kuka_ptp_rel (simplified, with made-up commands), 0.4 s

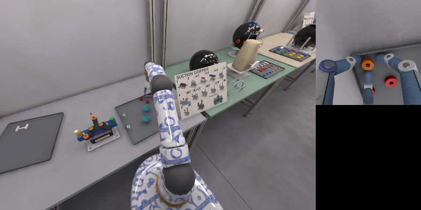R joints 19 57 2 54 -2 70 -160, 646 -194 20, 0 0 -100, -79 61 0, 34, tips 0 -24 147, 22 13 147, -22 12 147. Torso joints 513. Base. Head -30 47. Camera 9 111 657, 59 -34 -73, -50 -87 0

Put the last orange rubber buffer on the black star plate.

PTP_REL {A1 -0.03, A2 0.30, A3 0.02, A4 0.01, A5 -0.03, A6 -0.28, A7 0.05}
GRIP(24.9)
SET_thumb({thumb_x 0.0, thumb_y 5.3, thumb_z -0.1})
SET_index({index_x -3.9, index_y -2.3, index_z -0.3})
SET_middle({middle_x 4.3, middle_y -2.1, middle_z -0.5})
